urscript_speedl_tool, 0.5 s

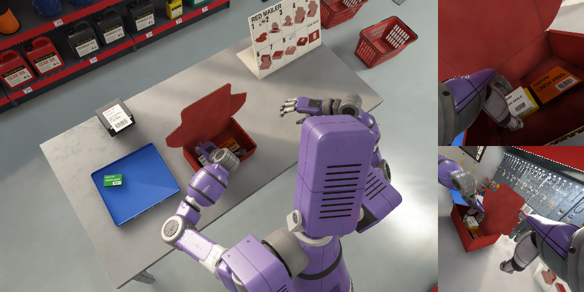R 336 1023 622, -33 94 11, -89 -34 29, 58, tips 15 11 125, 21 83 125, 4 83 125, -13 84 122. L 32 1201 525, -2 100 1, 60 2 -80, 71, tips 15 -3 125, 22 -90 126, 4 -90 125, -13 -89 121. Base. Camera 1235, 5 90 43, 100 -6 0

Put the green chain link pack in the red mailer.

speedl(in_tool([0.000, 0.000, 0.000, 0.00, 0.00, 0.00]), a=5) # right
rq_move(102) # right
set_thumb([0.000, 0.000, 0.000]) # right
set_index([0.000, 0.000, 0.000]) # right
set_middle([0.000, 0.000, 0.000]) # right
set_ring([0.000, 0.000, 0.000]) # right
speedl(in_tool([-0.005, -0.001, -0.082, 0.03, 0.01, 0.00]), a=5) # left
rq_move(64) # left
set_thumb([0.000, 0.000, 0.000]) # left
set_index([0.000, 0.000, 0.000]) # left
set_middle([0.000, 0.000, 0.000]) # left
set_ring([0.000, 0.000, 0.000]) # left
set_base([0.000, 0.000, 0.000])
